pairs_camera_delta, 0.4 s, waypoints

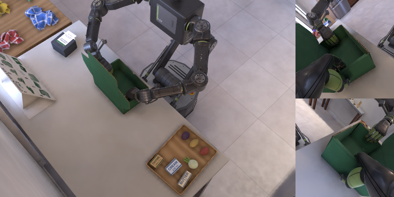R -253 -155 2060, -3 52 86, 78 54 -30, 3, tips 17 38 123, 20 56 124, 5 55 123, -12 51 120, -27 56 108. L -71 5 1920, -2 50 87, 65 66 -37, 24, tips 16 -33 123, 21 -69 125, 4 -76 124, -12 -71 122, -27 -73 109. Base. Camera 2506, 1 -50 -87

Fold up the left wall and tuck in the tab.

R: position x=+2 y=+4 z=+4 rotation rx=-0.3 ry=+0.0 rz=+0.3 grip=-3 thumb thumb_x=-2 thumb_y=+37 thumb_z=-21 index index_x=-1 index_y=-22 index_z=-11 middle middle_x=+0 middle_y=-4 middle_z=-2 ring ring_x=+1 ring_y=-6 ring_z=-2 little little_x=+0 little_y=+0 little_z=+0 | L: position x=+2 y=+2 z=-1 rotation rx=-0.2 ry=+0.2 rz=-0.1 grip=-20 thumb thumb_x=+1 thumb_y=-12 thumb_z=-3 index index_x=+0 index_y=+13 index_z=-3 middle middle_x=+0 middle_y=+4 middle_z=+0 ring ring_x=+0 ring_y=+3 ring_z=+0 little little_x=+0 little_y=+3 little_z=+0 | base forward=+0 left=+0 turn_left=+0.0
